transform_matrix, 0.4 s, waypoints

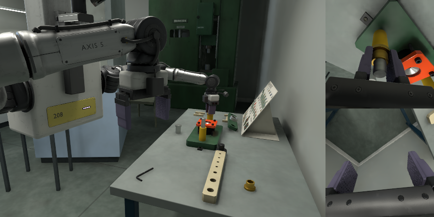R 504 -125 1138, 0 0 -100, 30 96 0, 94. L 369 703 940, 0 0 -100, 69 -72 0, 27. Base. Camera 791 -517 1288, -50 82 -26, 85 52 1
right matrix: -0.955 0.297 0.002 0.504 0.297 0.955 -0.001 -0.125 -0.002 0.000 -1.000 1.138; gripper: 0.094
left matrix: 0.720 0.694 -0.004 0.369 0.694 -0.720 0.001 0.703 -0.002 -0.004 -1.000 0.940; gripper: 0.027
base: 0.000 0.000 0.000

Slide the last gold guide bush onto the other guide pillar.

right matrix: -0.955 0.297 0.002 0.504 0.297 0.955 -0.001 -0.125 -0.002 0.000 -1.000 1.139
left matrix: 0.720 0.694 -0.004 0.370 0.694 -0.720 0.002 0.703 -0.001 -0.004 -1.000 0.940; gripper: 0.037
